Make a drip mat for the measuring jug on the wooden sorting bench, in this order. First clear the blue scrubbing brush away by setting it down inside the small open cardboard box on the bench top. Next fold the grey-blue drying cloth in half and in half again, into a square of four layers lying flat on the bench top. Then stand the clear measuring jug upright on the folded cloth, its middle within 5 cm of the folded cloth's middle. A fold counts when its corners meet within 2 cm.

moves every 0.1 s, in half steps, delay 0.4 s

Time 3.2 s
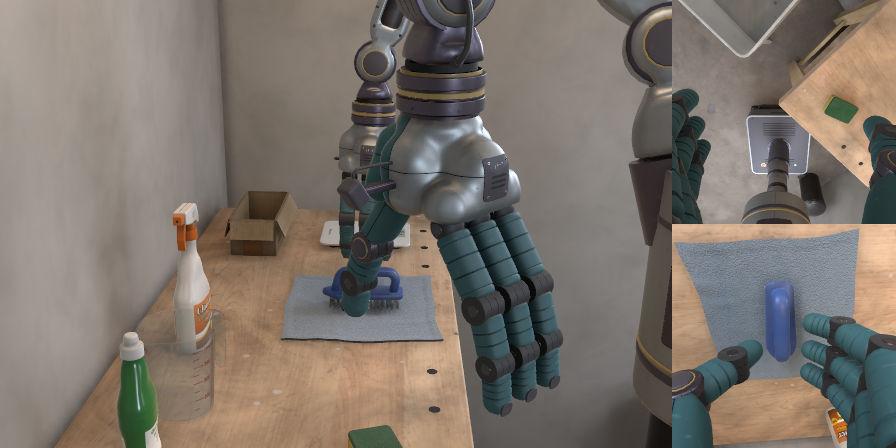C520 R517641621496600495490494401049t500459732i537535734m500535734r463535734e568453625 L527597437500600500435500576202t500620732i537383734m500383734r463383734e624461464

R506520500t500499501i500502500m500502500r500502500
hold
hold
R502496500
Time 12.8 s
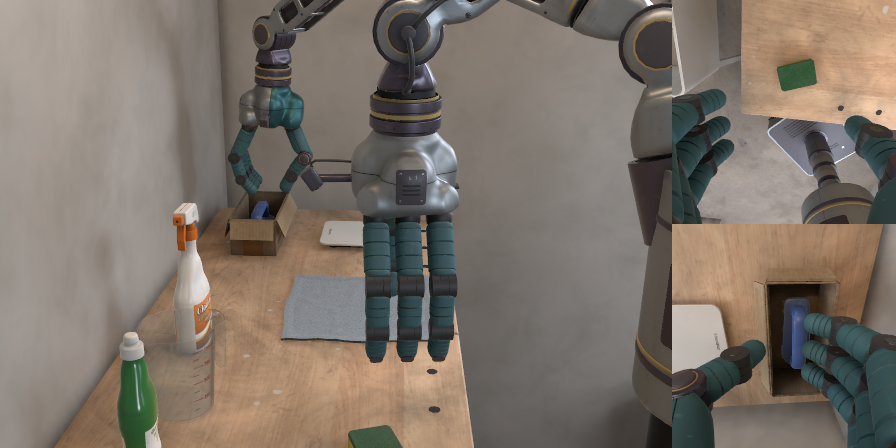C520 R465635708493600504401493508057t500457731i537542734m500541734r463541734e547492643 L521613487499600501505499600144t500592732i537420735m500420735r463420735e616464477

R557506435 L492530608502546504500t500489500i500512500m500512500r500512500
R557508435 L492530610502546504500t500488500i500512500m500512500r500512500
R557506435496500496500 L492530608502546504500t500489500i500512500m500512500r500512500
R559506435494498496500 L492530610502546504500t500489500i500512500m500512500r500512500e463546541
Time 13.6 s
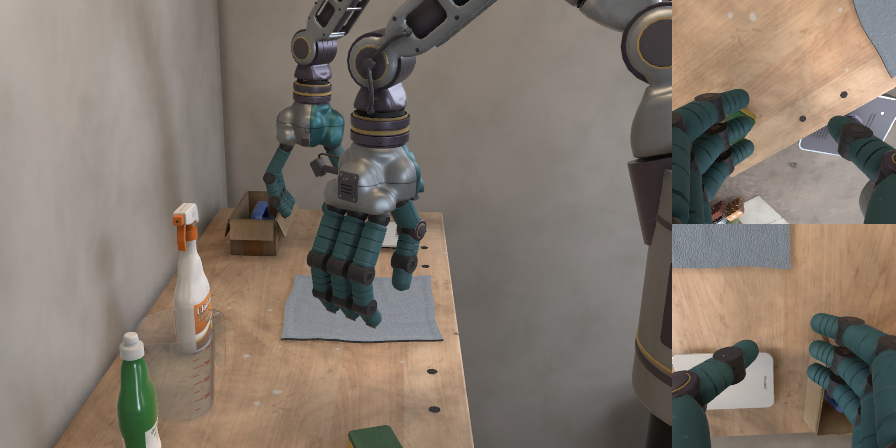C520 R488640680494600501400494507065t500452731i537545734m500545734r463545734e556470635 L516627533499600503569499572092t500569732i537449735m500449735r463449735e602476494

R559508435 L492530608502546506500t500499500i500501500m500501500r500501500e471556556
R555510437496500498500 L492530608500546506500t500494499i500504499m500504499r500504499e473558560
R553520439496498498500 L492530610500546506500t500498500i500500499m500500499r500500499
R543528451 L492538606502544506500t500495500i500500499m500500499r500500499
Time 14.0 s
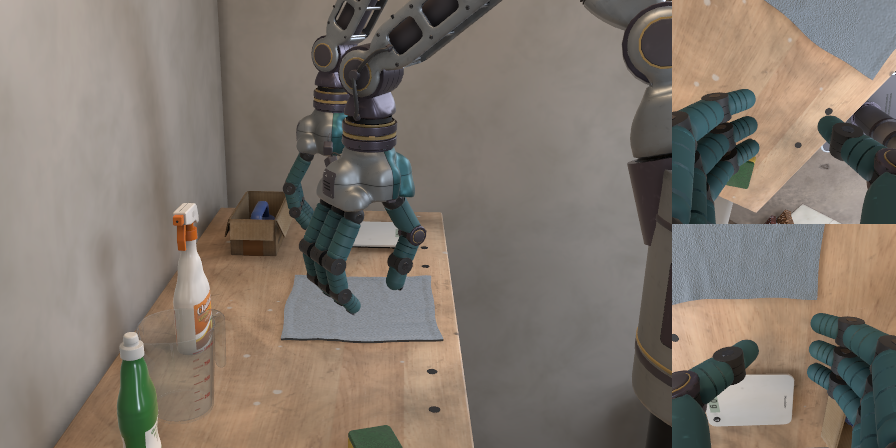C520 R500642667495600499400495505065t500452731i537545734m500545734r463545734e560464631 L513634557499600503590500543073t500556732i537454735m500454735r463454735e595487505

R533538465496500496500 L492548596502540506500t500495500i500499500m500499500r500499500
R520540478 L495562568502528506500t500493499i500503500m500503500r500504500
R514538486 L497566538502516506500t500498500i500500501m500500501r500500501
R508528492 L500552512t500495499i500502500m500502500r500502500
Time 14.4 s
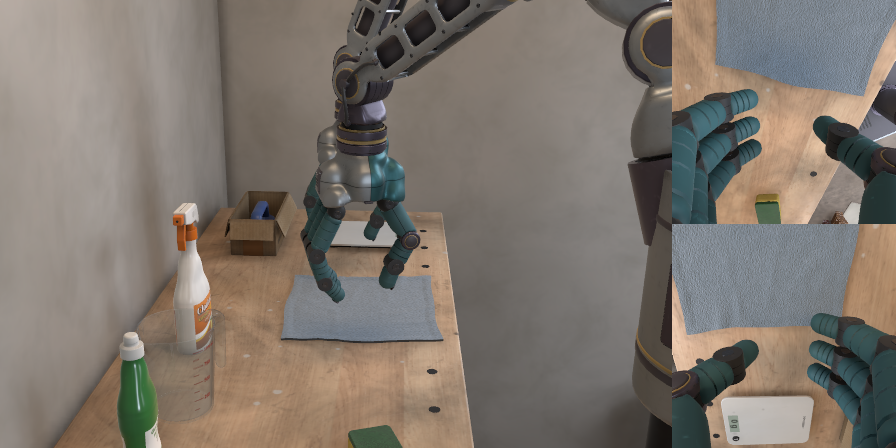C520 R510647654494600498400495505065t500452731i537545734m500545734r463545734e562461630 L511642580498600504599501510068t500552732i537456734m500456734r463456734e590499518

R506518496 L502530500t500501501i500498501m500498501r500498501
L502510496r500498500
R504498500
Lt500501500i500499500m500499500
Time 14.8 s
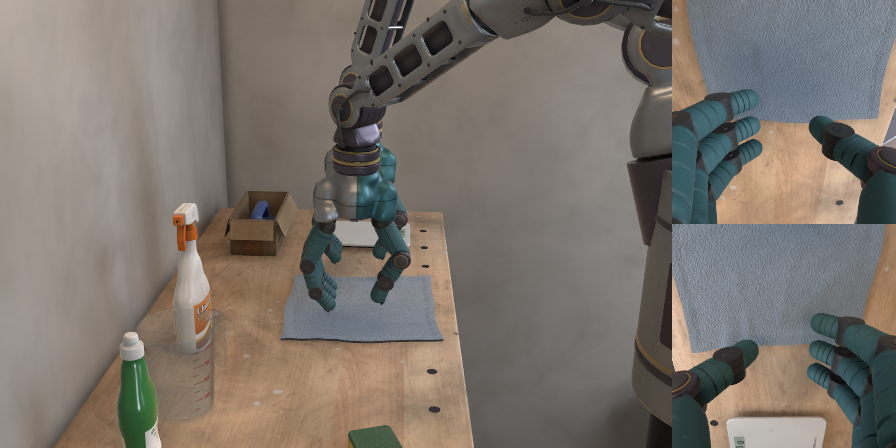C520 R513656651496600496400496505065t500452731i537545734m500545734r463545734e557466631 L509655590498600503600502495063t500547731i537456734m500456734r463457734e587511527

hold
hold
L504496500
L506494500
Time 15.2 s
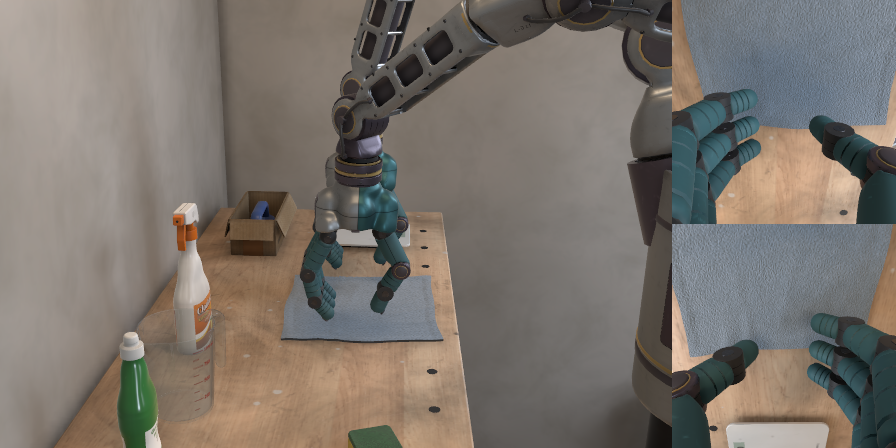C520 R513657651496600496400496505065t500452731i537545734m500545734r463545734e557467632 L509657590496600505600504496064t500548732i537455735m500455735r463455734e587511526

L508492500
hold
hold
hold
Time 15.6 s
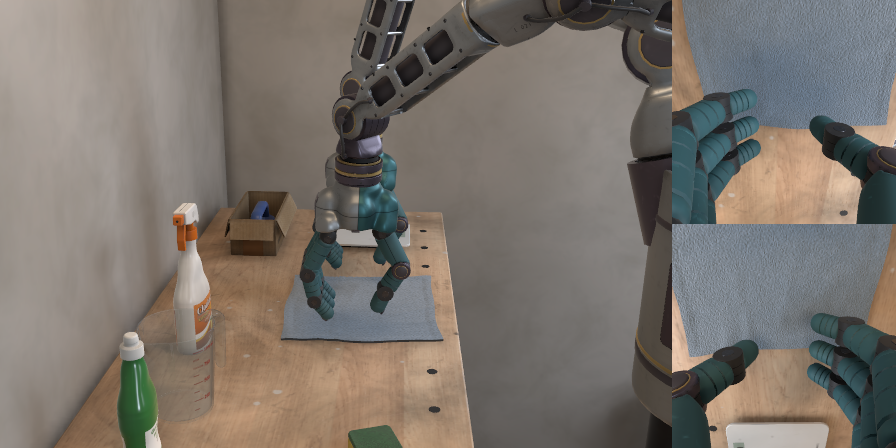C520 R513657651496600496400496505065t500452731i537545734m500545734r463545734e557467632 L509657590496600505600504496065t500548732i537455735m500455735r463455734e587511526

R502504500 L502506498
R502512500 L502514496
R502524500500498502500 L504524494
R502534500 L504526494
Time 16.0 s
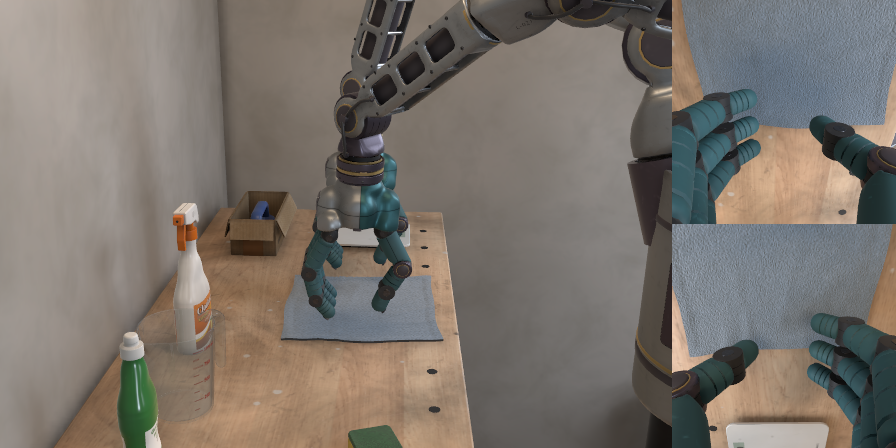C520 R513657651496600496400496505065t500452731i537545734m500545734r463545734e557467632 L510657590496600505600504496065t500548732i537455735m500455735r463455734e588510526

R504534500 L504528496
R504528500 L502526498
R502520500 L504522498
R502512500 L502514498
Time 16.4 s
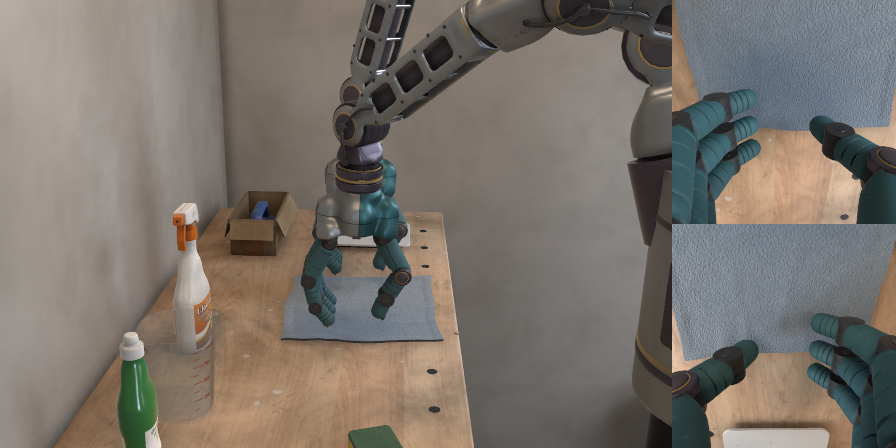C520 R513662651496600496400496504065t500452731i537545734m500545734r463545734e554472634 L510662589497600504600503496065t500548732i537455735m500455735r463455734e587514526

R504504498 L502506498
hold
Rt500500501
L504496500
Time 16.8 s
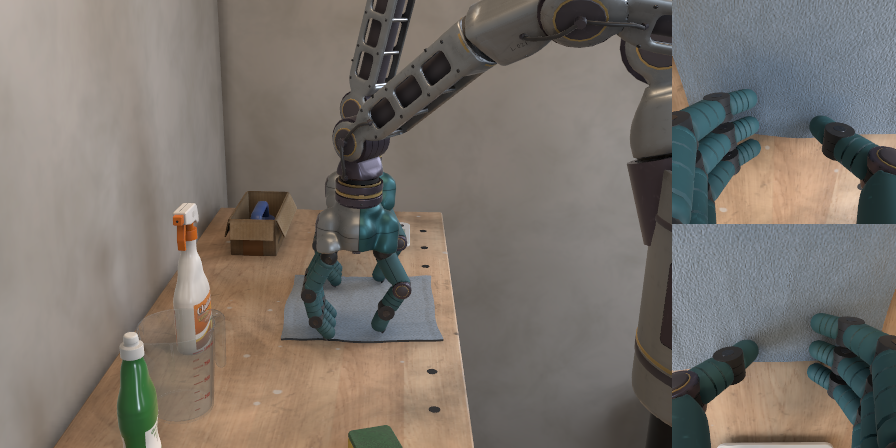C520 R513668651496600496400496504065t500452731i537545734m500545734r463545734e552476636 L510667589497600505600503496065t500548732i537455735m500455735r463455734e586517527

hold
R502500500t500499501 L504500500
Rt500502500i500498500m500497500r500497500 L502502500t500497500i500503500m500503500r500503500
Rt500505500i500496500m500495500r500495500 Lt500495500i500505500m500506500r500505500
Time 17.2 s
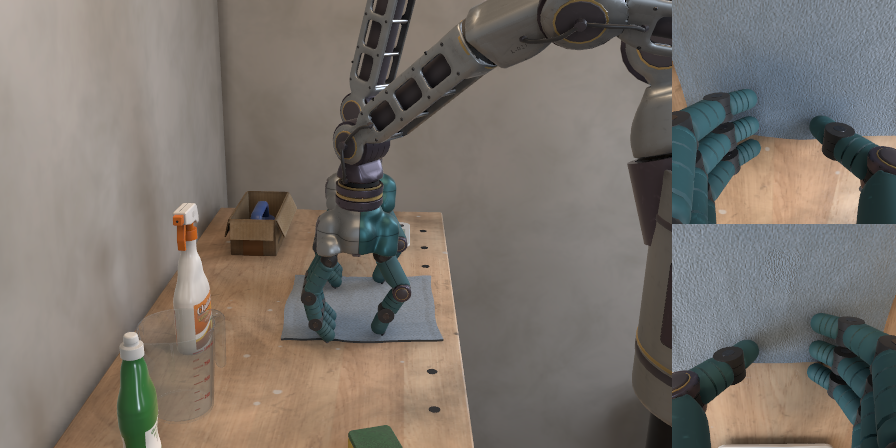C520 R513668651496600496400496504065t500453731i537545734m500545734r463545734e552476635 L510668588497600505600504496065t500548732i537455735m500455735r463455734e586518527

R504502498 L502500500i500505500m500505500
Rt500502500i500500501m500499500r500499500 Lt500498500i500502500m500501500r500501500
Rt500507499i500498500m500497500r500497500 L504502500t500493498i500504499m500503499r500503499
Rt500511497i500495499m500495499r500495499 Lt500488497i500506498m500506498r500505499
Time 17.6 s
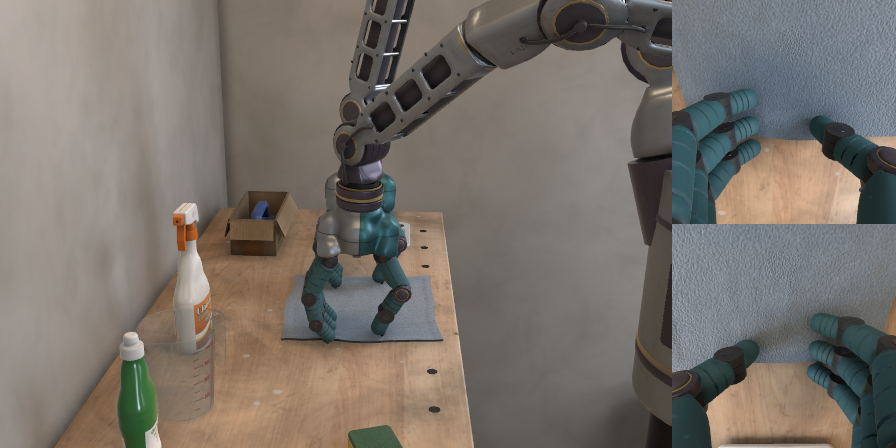C520 R513668651496600496400497504062t500454732i537543734m500543734r463543734e552476635 L510668588497600505600503496061t500547732i537457735m500457735r463457734e586518527

R498500500t500513497i500493499m500494499r500494499 L502502500t500487497i500507498m500507498r500506499
R500500500t500511498i500494499m500494499r500494499 Lr500505499
Rt500505500 Lt500496500i500503500m500503500r500503500
R504498500t500501501i500498500r500498500 L504500498t500500501i500501501
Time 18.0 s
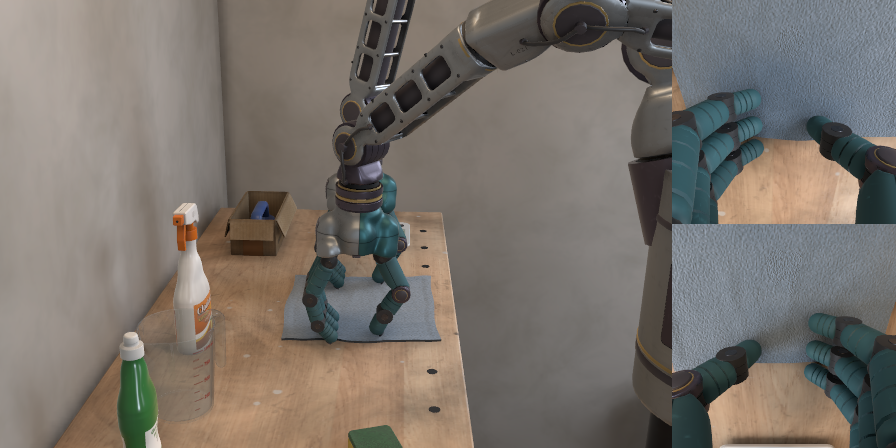C520 R513668651497600496400497504053t500459731i537541734m500540734r463539734e551476635 L510668589497600505600503496051t500541731i537462734m500461734r463461734e586519527

R502500500t500498501m500499500 Lt500502502m500501501
Rt500497502m500499501 L504502498t500503502
Ri500500501m500500501r500500501 Lr500500501
Rt500496502 Lt500503502
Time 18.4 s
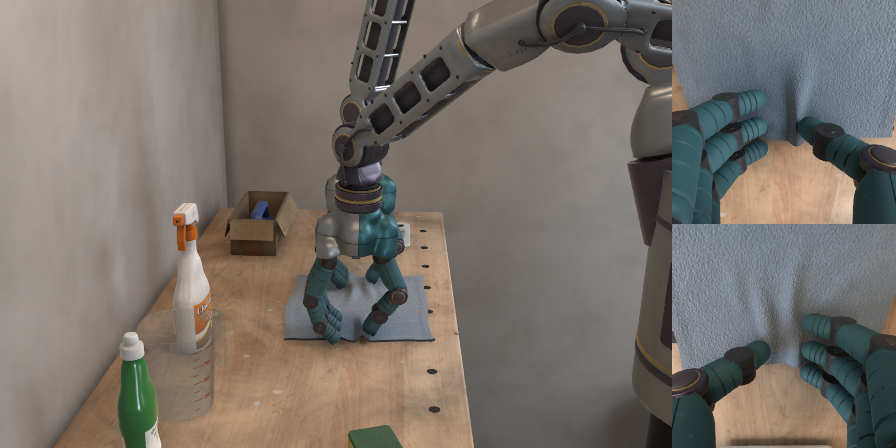C520 R513669651496600496400496504039t500468729i537535733m500535733r463534733e552477636 L510669589497600505600503496038t500533729i537466733m500466733r463465733e586519527

Rt500498501i500499500 L504504500t500502501i500501500r500501500
Rt500501501i500497500m500498500r500497500 Lt500499500i500502500m500502500r500503499
Rt500502500m500497499 Lt500497500i500504500m500504500r500504500
Rt500506499i500495499m500495499r500495499 Lt500493498i500505499m500506499r500505499
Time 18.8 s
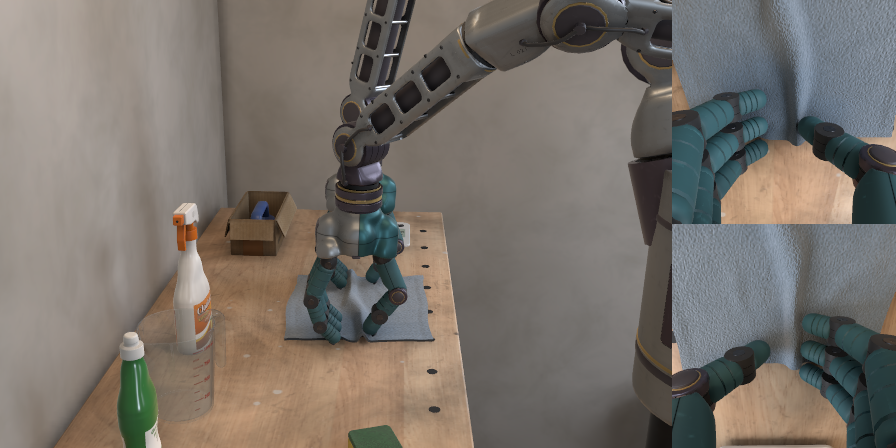C520 R513668651496600496400496504039t500467730i537535734m500534734r463534734e552477636 L510669589497600505600503496038t500533730i537466734m500466734r463465734e586519527

Rt500508498i500494499m500494499r500494499 L504502498t500493498i500505499r500505499
Rt500508498m500494499 Lt500492498i500505499m500505499r500505499
Rt500506499i500496499r500496499
R502500500t500505499i500496499m500496499r500496499 Lt500496500i500503500m500504500r500503500
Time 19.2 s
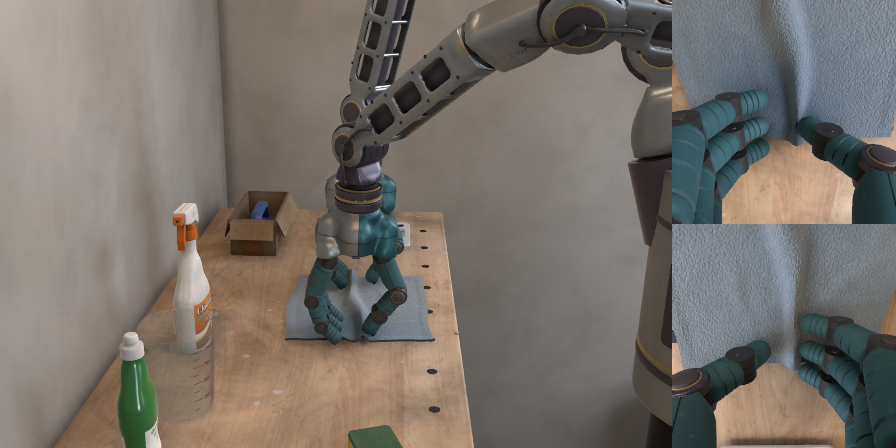C520 R513668651496600496400496504035t500469730i537532734m500532734r463531734e551477636 L510669589497600505600503496033t500531730i537470734m500469734r463469734e586519527

Rt500504500m500496500 L504502500t500497500i500503500r500503500
Ri500497500r500497500 Lt500497500m500503500
R502500500t500503500i500497500m500497500r500497500 Lt500497500i500503500m500503500r500503500
Rt500503500i500497500m500497500r500497500 Lt500497500i500503500m500503500
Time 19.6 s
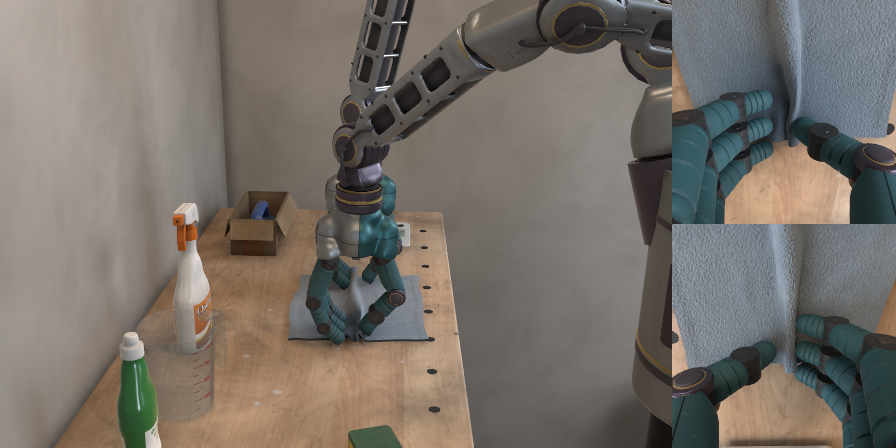C520 R513669651496600496400496504022t500477728i537527733m500527733r463526733e552477636 L510669588497600505600504496022t500524728i537474733m500474733r463474733e586519527

R502502500t500503500i500497500m500497500r500497500 Lt500497500m500503500r500503500
Rt500503500m500497500 L504504500t500497500i500503500m500503500
Ri500498500m500497500r500497500 Lm500503500r500503500
R504500500t500502500i500497500m500497500 Lt500497500i500502500m500503500
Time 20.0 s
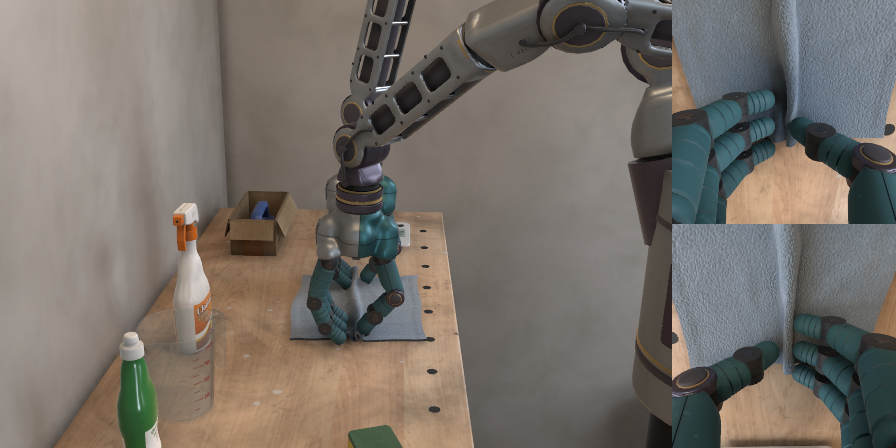C520 R513669651496600496400496504015t500480728i537523733m500523733r463522733e552477636 L510669589496600505600504496016t500521728i537477733m500477733r463477733e586519527

Rt500502500m500497500r500497500 L506502498i500502500m500503500r500503500
Rt500502500 Lt500497500i500502500m500504500
Rt500503500i500498500m500498500r500498500 Li500502500r500502500
Ri500498500m500498500r500498500 Lt500497500i500503500m500504500r500502500
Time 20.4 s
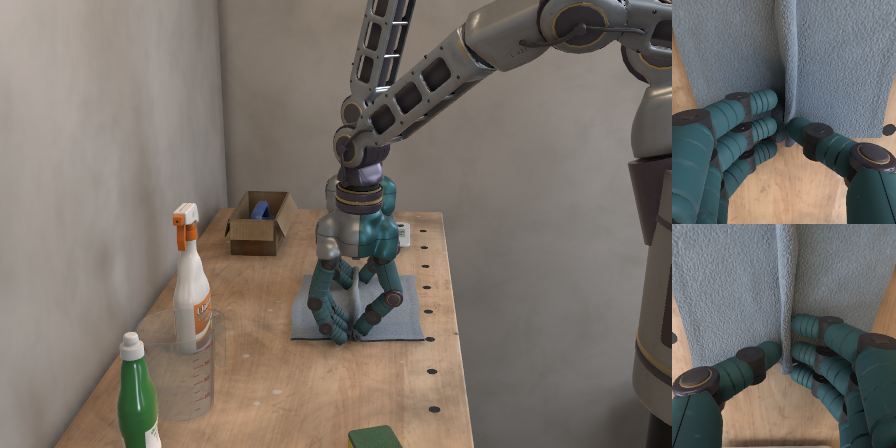C520 R513669651495600496400496504009t500483728i537521733m500520733r463519733e552477636 L509669589496600505600504496011t500518728i537480733m500479733r463479733e586519527

Ri500498500m500497500r500498500 Lr500502500
Rt500503500i500498500r500498500 Lt500497500m500505499r500502500
Ri500498500m500496500r500498500 Lt500496500i500502500r500502500
Ri500498500r500498500 Lt500496499m500506499r500502500
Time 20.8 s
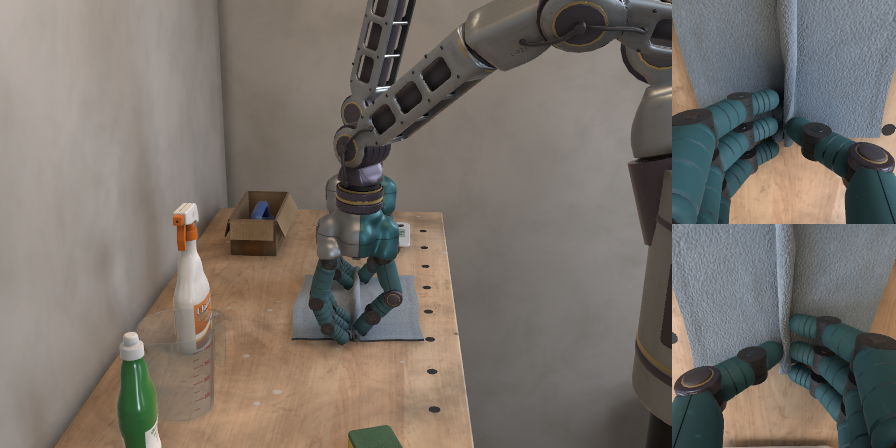C520 R513669651495600496400496504006t500485728i537518733m500519733r463517733e552477636 L510669589496600505600504496009t500517728i537482733m500480733r463481733e586519527

Rt500503499i500498500m500496499r500498500 Li500502500r500502500
Rt500504499i500497500m500495499r500498500 L504504500t500496499i500502500m500507499r500502500
Li500502499
Rr500498500 Lr500502500
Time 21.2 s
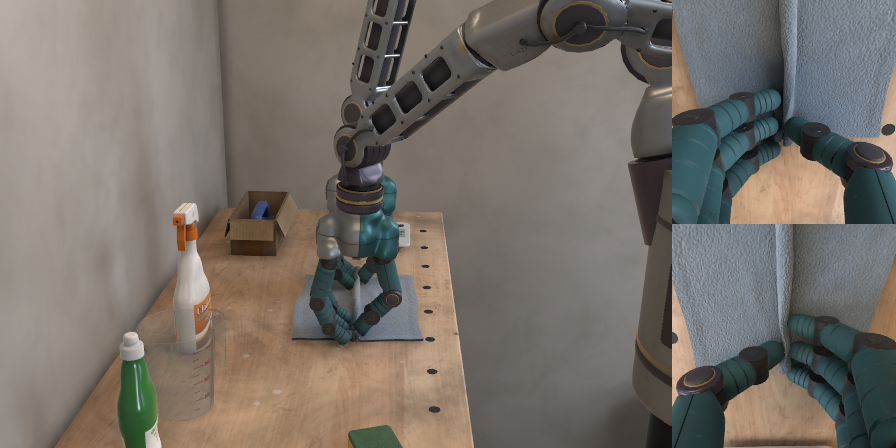C520 R513669651495600496400495504005t500486728i537516733m500518733r463515733e552477636 L510669589496600505600504496007t500515728i537484733m500480734r463484733e586519527

R502500500t500504499 L504502500t500496499i500502499m500506498
R500492500t500505499m500494499 L502494500i500502500
R496478500i500498500r500499500 L498480500
R488454500i500498499 L490454498t500496499r500501499
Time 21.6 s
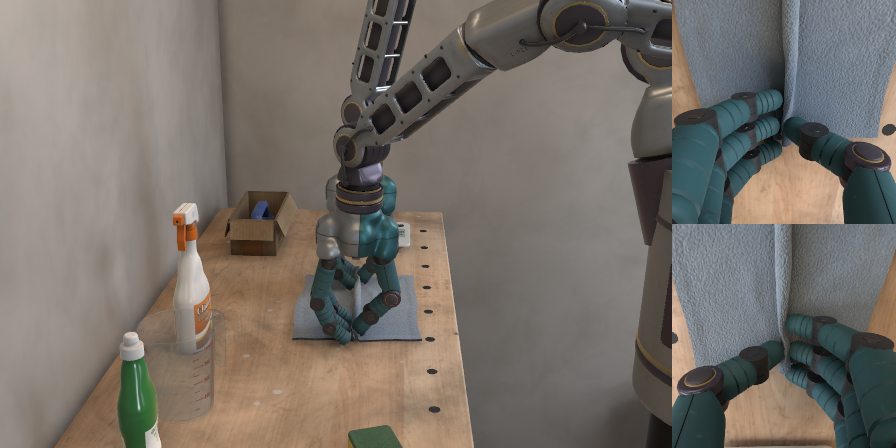C520 R513669651495600496400496504004t500486728i537514733m500518733r463513733e552477636 L509669589496600505600504496004t500514728i537486732m500482734r463486733e586519527

R482432500t500506498i500498499m500493498r500498500 L484432498i500501500m500507499
R476418500 L478418500r500502500
R472416500i500498500 L472416500t500496499m500507498
R462420501m500492498 L462418501i500502500
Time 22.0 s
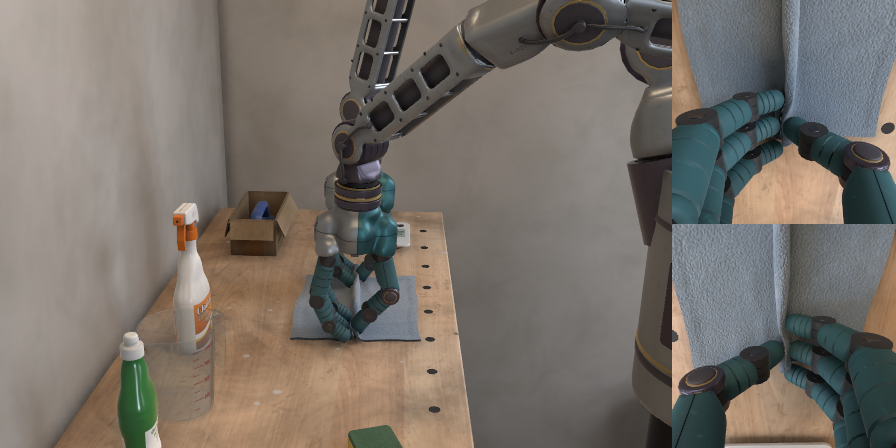C520 R511665651495600496400495504004t500486729i537513733m500518734r463512733e553474635 L508665589496600505600504496003t500513728i537488732m500482734r463487733e586517527

R450426501t500506498r500499500 L452424501t500494498m500507498r500501500
R440434503 L442434503500500502500i500502500r500501500
R436442503t500507498 L438446503
R448460503t500507497i500498499m500491497r500499499 L450464501t500494498i500502500m500508497r500501500
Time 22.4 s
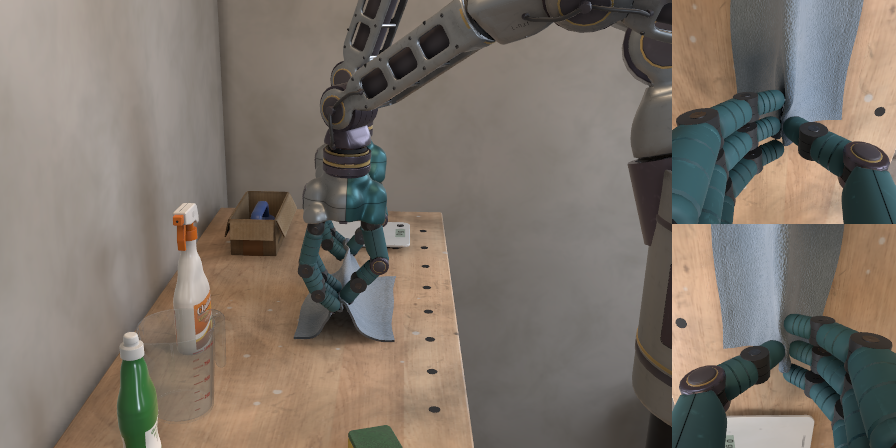C520 R505648651495600496400495504003t500487729i537512733m500518734r463511733e559464629 L502648589496600505600504496002t500514729i537488732m500483735r463488733e587511527

R470482500 L472484498r500501500
R510512500t500507497r500499500 L510512500
R542532499500500502500 L542532499t500494498i500502499m500509497r500501500
R562534499500500506500 L562538497498500504500
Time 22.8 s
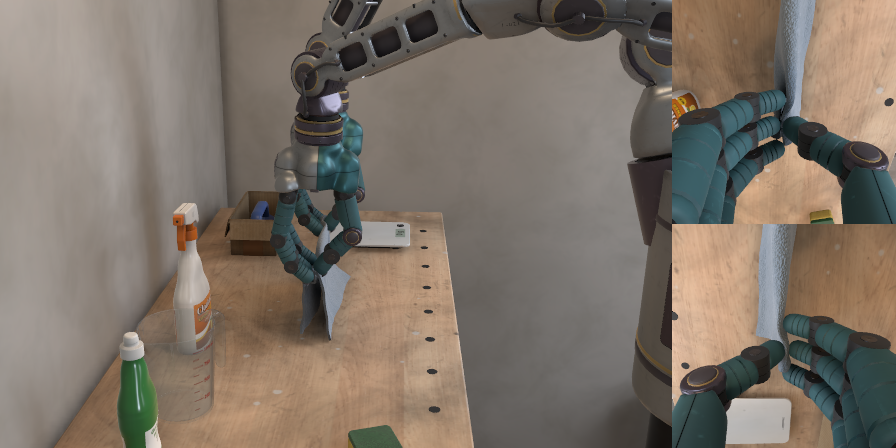C520 R492637651496600496400496504003t500487730i537511733m500518735r463510732e559461625 L489637589496600505600504496002t500513729i537489733m500483735r463489733e587518532

R568528497500500508500i500499500 L566528497500500506500t500493497e506454470
R572522497500500508500 L570522497500500508500r500501500e508452472
R572524497500500508500 L572522495500500508500e512452482
R570524499500500508500r500499500 L572524497502500506500e512460494
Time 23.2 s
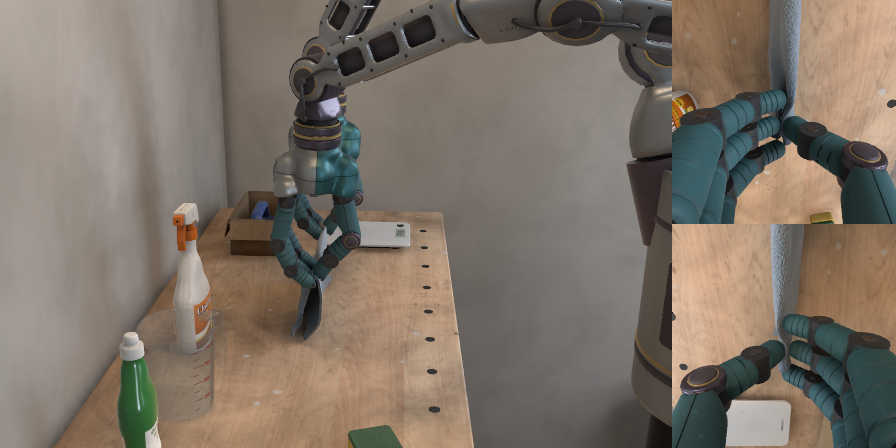C520 R497643651495600496400495504003t500487730i537511732m500518735r463509732e559462626 L494643589495600504600505496002t500513729i537491732m500483735r463490732e587514529

R568522499498500508500 L568522497502500504500m500510497e512466500
R562522497498500508500 L562522497500500504500e510474508
R556522497498500508500t500508497 L556520497500500504500
R550520497498500506500 L552520497500500504500i500501500r500501500
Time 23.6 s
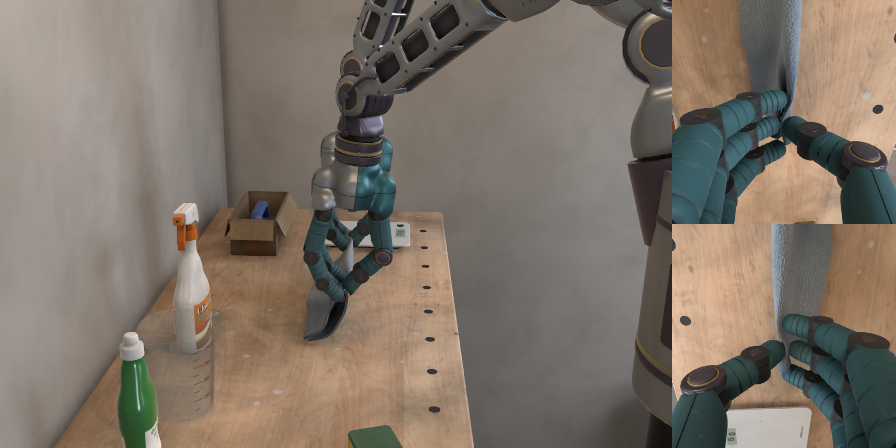C520 R511648651489599497401489504003t500487730i537511732m500518735r463509732e564460632 L508649589488599505599512496002t500513729i537491732m500483735r463491732e591500525

R546518499498500506500i500499500m500490497 L546520497498500506500
R542518499498500508500 L542518499498500506500
R542520499498500510500i500498500 L542518499498500506500i500501500
R544522499498500510500 L542520497500500508500
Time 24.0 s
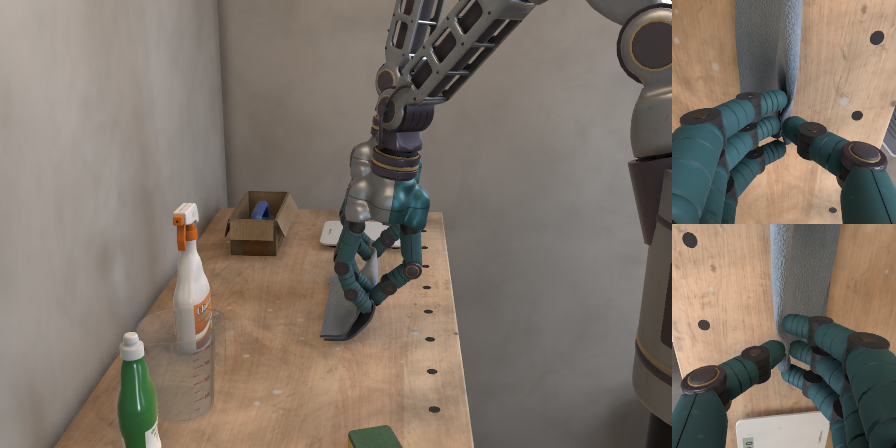C520 R523654650483599497401484504003t500487730i537510732m500518735r463508732e571461643 L520654588483598505599517497001t500513729i537491732m500483736r463491732e594492527

R544522497498500510500 L546524497500500508500
R546524497498500510500r500499500e543540569 L548524497498500508500
R548522497498500510500e541540561 L550522499498500508500
R546520497496500510500e537536555 L546518499498500508500
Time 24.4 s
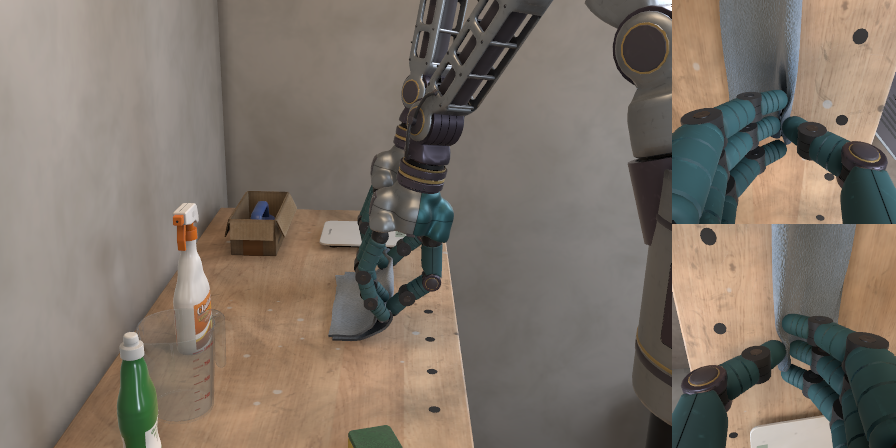C520 R531659651478597497403478504003t500487730i537510733m500518735r463508732e579465656 L528659588478597505597523497001t500513729i537492732m500483736r463492732e599486536

R538512499t500508497m500489497e531528542 L538512497
R526506498498500504500e520520528 L526504498498500502500
Re508512514 L514500496
Ri500498499
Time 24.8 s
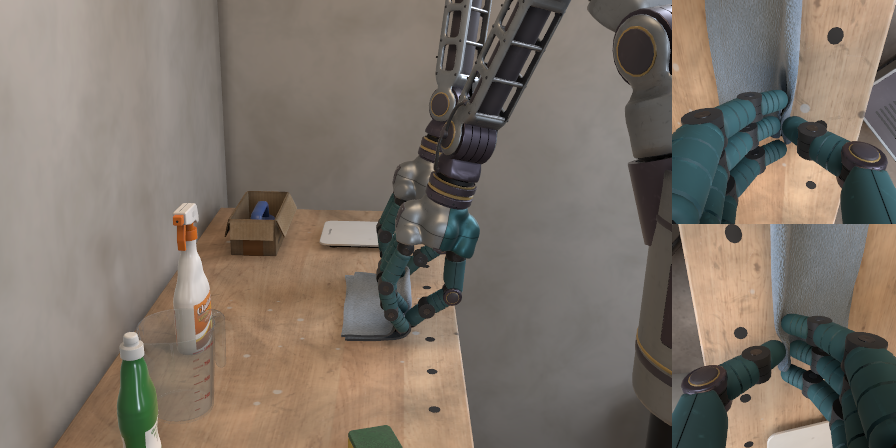C520 R540664650471596497404471504003t500488730i537509733m500519735r463507732e587472668 L537664588472596506596529497001t500513729i537492732m500483736r463492732e607483553

L502498500
Rm500488496r500499500
L504498500498500500500
R504496500
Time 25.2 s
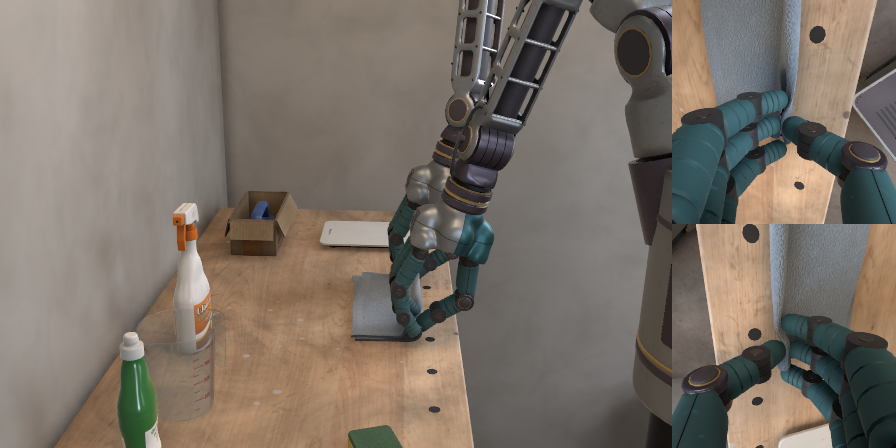C520 R543665650469595497405469504003t500488730i537509733m500518736r463507732e590474671 L540665588470595506595530497001t500513729i537492732m500483736r463492732e610482559

hold
hold
R504496500
R508496500t500507497i500500501m500490496r500501500
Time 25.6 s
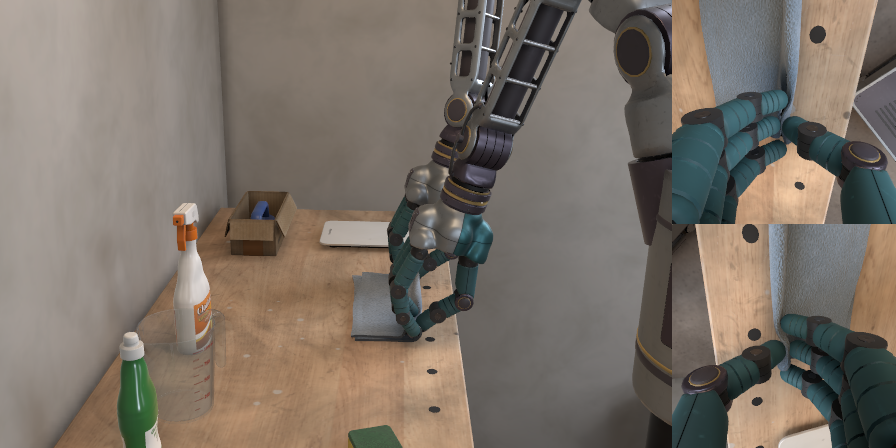C520 R543665650470595496405470505003t500487730i537509732m500518736r463507732e590474671 L540665588471596505596529496001t500513729i537492732m500483736r463492732e610483559

R510494500t500498499i500507501m500497497r500508501
R510494500t500495501i500506502m500497498r500509502
R510494500t500488502i500512501m500503499r500514502
R510494500500500498500t500491502i500505501m500500499r500506501
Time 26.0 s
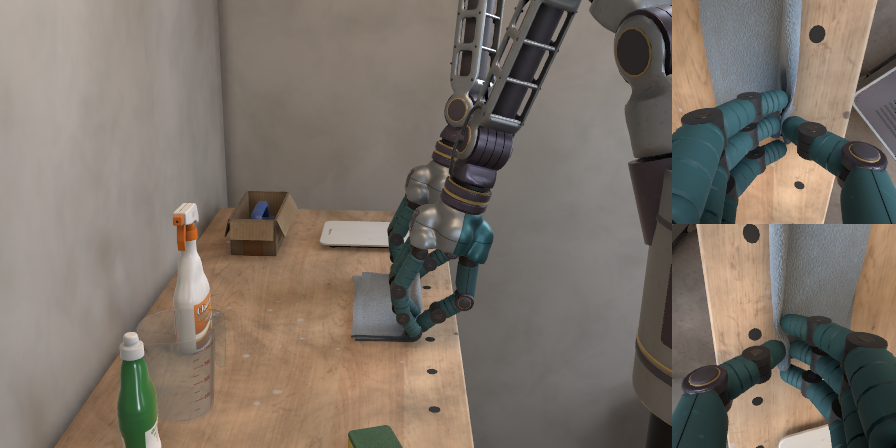C520 R543665650470595496405470504003t500487730i537509733m500518736r463507732e590474671 L540665588471596505596529496001t500513729i537492732m500483736r463492732e610483559

R506496498502500492500t500487502i500508501m500507500r500508501
R498496496502500488500t500496500i500503500m500502500r500503500
R490494494502500484500t500493500i500508500m500507500r500508500e443486449
R490492494502498482500t500491500i500511500m500510500r500511500e437484441 L502496500
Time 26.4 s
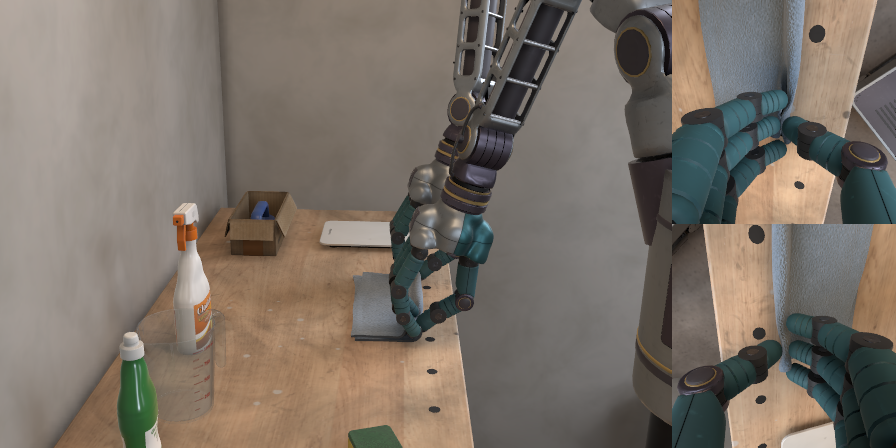C520 R545664650470595496405470504012t500479732i537519734m500519735r463519734e591473671 L540665588471596505596529496001t500513729i537492732m500483736r463492732e610483559

R490494494502498482500t500496500i500505500m500505500r500505500e431486435
R490494496504500486500t500493500i500507500m500508500r500507500
R494494496504500486500t500490500i500510500m500510500r500510500
R496494496504500486500t500485500i500515500m500515500r500515500
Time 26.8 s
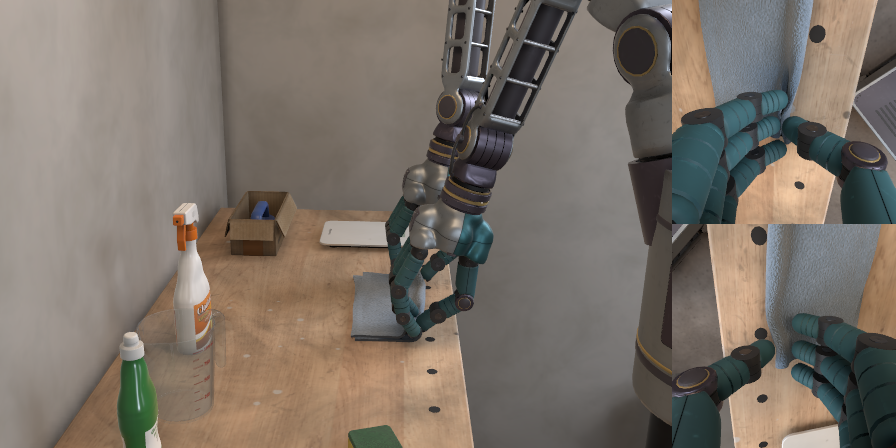C520 R544664649479598497402480504027t500471732i537526734m500526734r463526734e582470662 L540665588471596505596529496001t500513729i537492732m500483736r463492732e610483559

R494494494502500486500t500497500i500503500m500502500r500503500
R492496496504500486500t500496500i500503500m500503500r500503500
R494496496504498486500t500494500i500506500m500506500r500506500
R492496496504498486500t500499500i500501500m500502500r500502500
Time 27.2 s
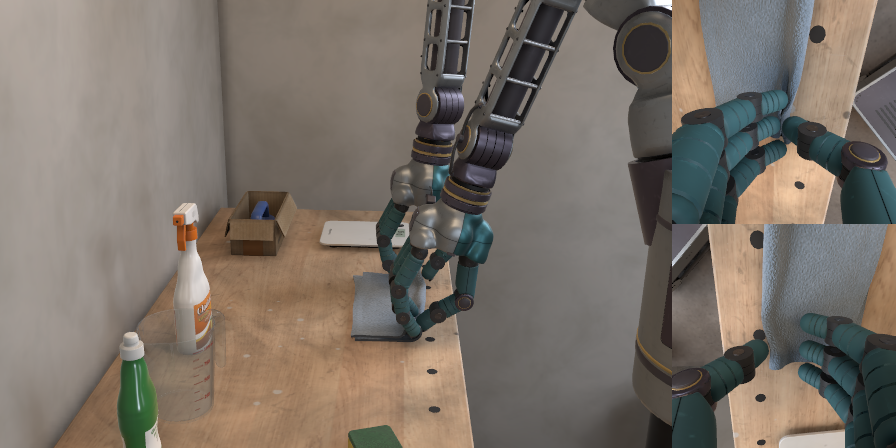C520 R542664648489599497401489503049t500461732i537537735m500537735r463537735e571467650 L540665588471596505596529496001t500513729i537492732m500483736r463492732e610482559

R494496496504500486500t500495500i500505500m500505500r500505500
R492496496504500484500t500491500i500508500m500508500r500508500
R494498496504500486500t500485500i500515500m500514500r500514500
R496500498504498490500t500482500i500518500m500518500r500518500
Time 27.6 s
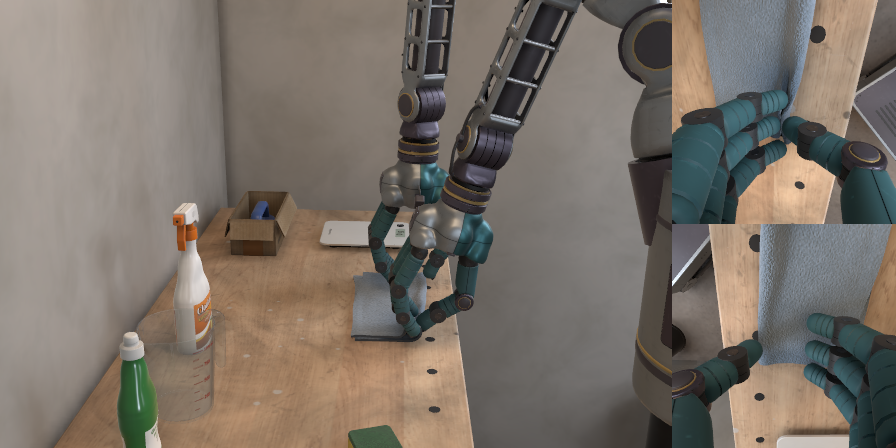C520 R541664647498600498400498503060t500455732i537543735m500543735r463543735e561467637 L540665588471596505596529496001t500513729i537492732m500483736r463492732e610482559

R502502498t500484500i500515500m500515500r500515500
R504502500i500510500m500510500r500510500
R504502498502500500500
hold
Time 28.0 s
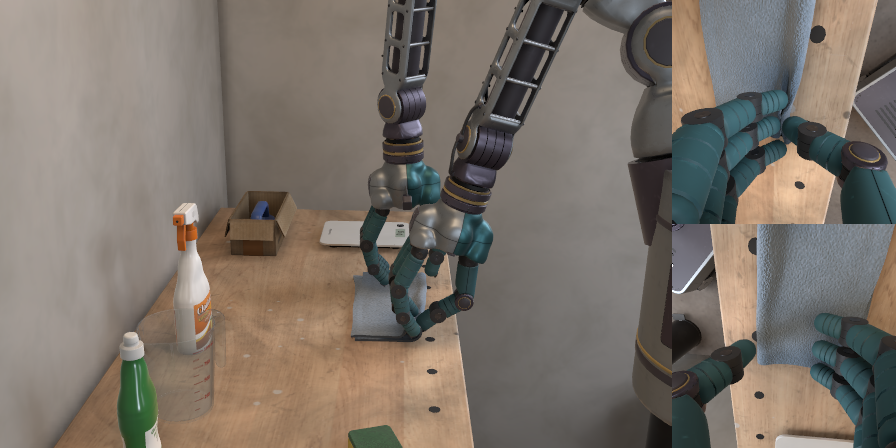C520 R539664647507600499400507503083t500443732i537555735m500555735r463555735e552469625 L540665588471596505596529496001t500513729i537492732m500483736r463492732e610482559

hold
hold
hold
hold
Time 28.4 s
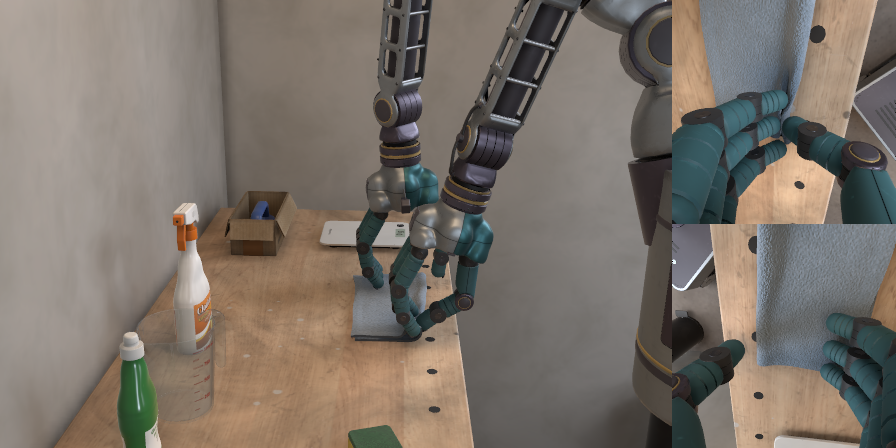C520 R539665646507600500400507502103t500433732i537564735m500564735r463564735e551470624 L540665588471596505596529496001t500513729i537492732m500483736r463492732e610482559

R504498502
hold
hold
hold
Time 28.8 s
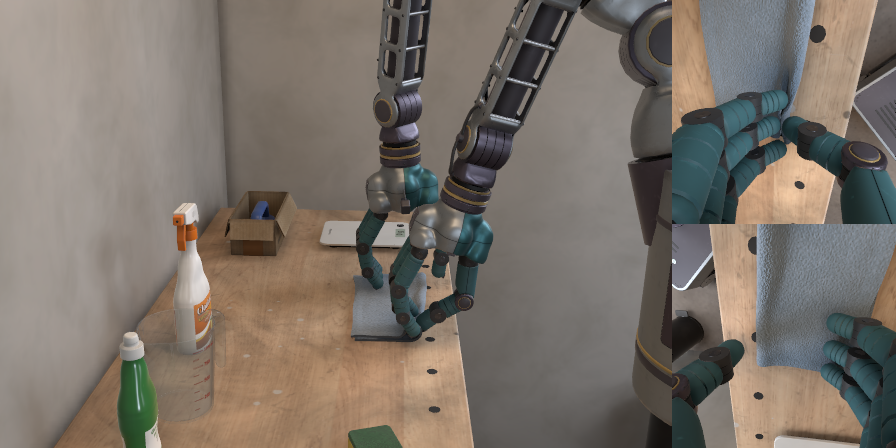C520 R539665646507600500400507502103t500433732i537564735m500564735r463564735e551470624 L540665588471596505596529496001t500513729i537492732m500483736r463492732e610482559

hold
hold
R502498500
R500498500
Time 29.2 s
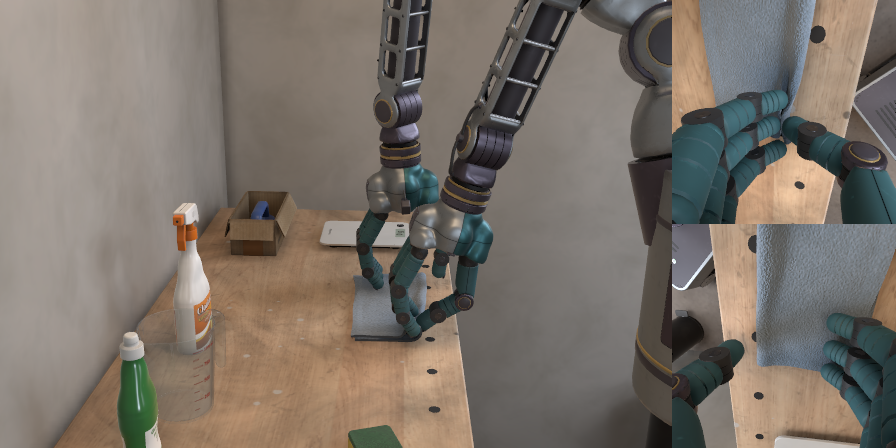C520 R539665647507600500400507503103t500433732i537565735m500564735r463564735e551470624 L540665588471596505596529496001t500513729i537492732m500483736r463492732e610482559

R498498500500498500500
R494498498500496500500
R492498498500494500500
R490498498500494500500
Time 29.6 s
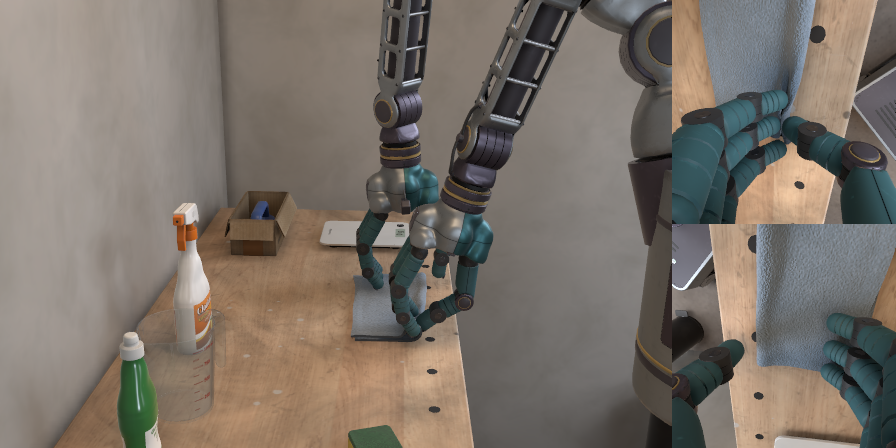C520 R539665647507600500400507502103t500433732i537565735m500564735r463564735e550470624 L540665588471596505596529496001t500513729i537492732m500483736r463492732e610482559

R492496498500494500500
R494496498
R496498500500498502500
R500498500500498502500
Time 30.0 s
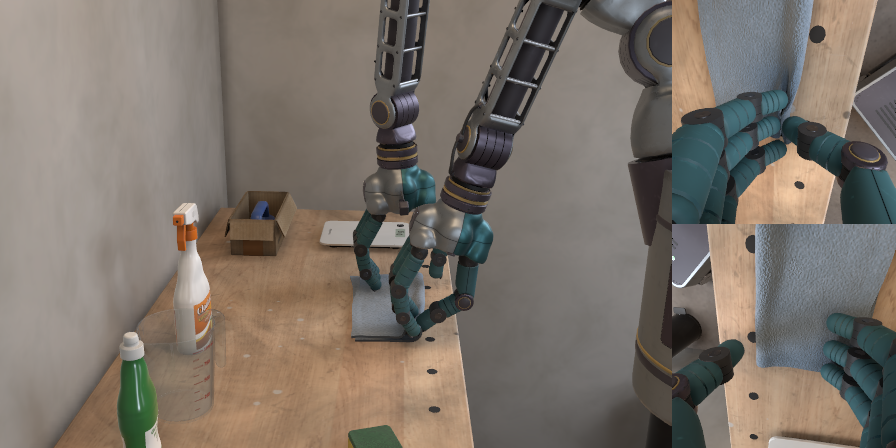C520 R537666646508600500400508499103t500433732i537564735m500564735r463564735e550471623 L540665588471596505596529496001t500513729i537492732m500483736r463492732e610482559

hold
hold
Rr500501500
R504500498500500502500t500501500i500499500m500499500r500499500
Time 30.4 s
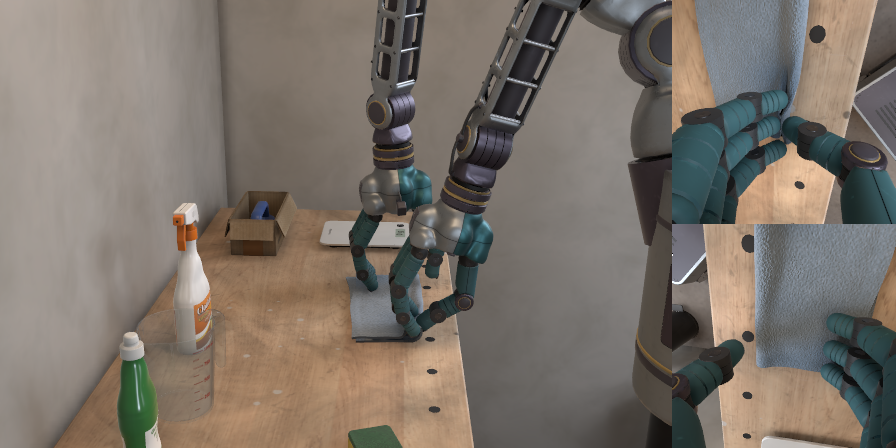C520 R535666646507600500400507497103t500433732i537565735m500564735r463564735e549471623 L540665588471596505596529496001t500513729i537492732m500483736r463492732e610482559

R504504498500500508500t500504500i500498500m500498500r500498500
R506506498500500514500i500496500m500497500r500497500
R504506500498500516500t500503499i500498500m500498500r500498500
R502504500498500514500
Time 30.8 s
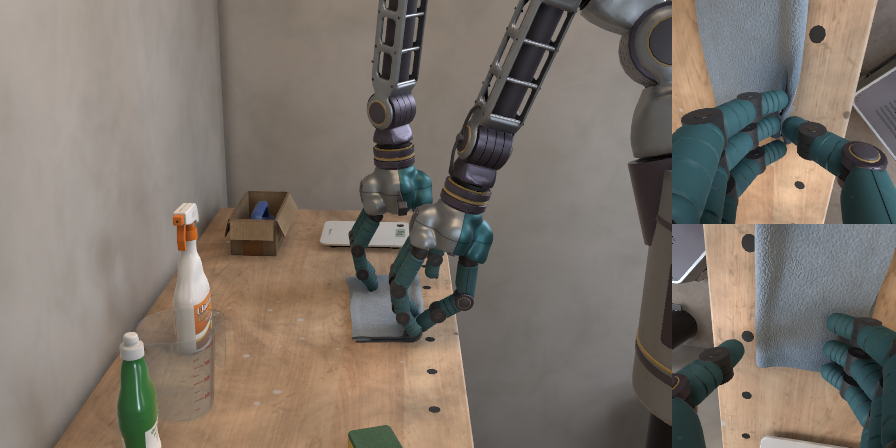C520 R536666646507600500400507496103t500433732i537564735m500564735r463564735e550471623 L540665588471596505596529496001t500513729i537492732m500483736r463492732e610482559

R496500502
R494496500t500504500i500498500m500498500r500498500
R490496498t500501500i500499500m500499500r500499500 L502498498
R492496500500500498500t500506500i500493500m500493500r500493500
